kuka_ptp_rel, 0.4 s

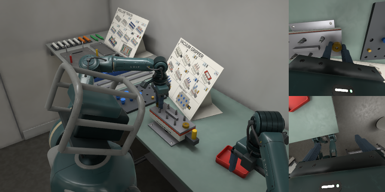R joints 125 58 -88 104 -63 115 -128, 376 -282 199, 0 0 -100, 0 -100 0, 110. L joints 130 46 -124 89 -64 88 16, 492 288 96, 0 0 -100, 31 95 0, 29. Torso joints 255. Base. Camera -160 -534 821, 48 69 -54, 82 -57 -1

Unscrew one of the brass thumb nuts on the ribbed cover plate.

R: PTP_REL {A1 -0.01, A2 0.02, A3 -0.01, A4 0.05, A5 -0.01, A6 -0.03, A7 0.02}
L: PTP_REL {A1 -0.71, A2 0.24, A3 1.16, A4 0.09, A5 -0.62, A6 0.64, A7 51.57}
L: GRIP(20.2)
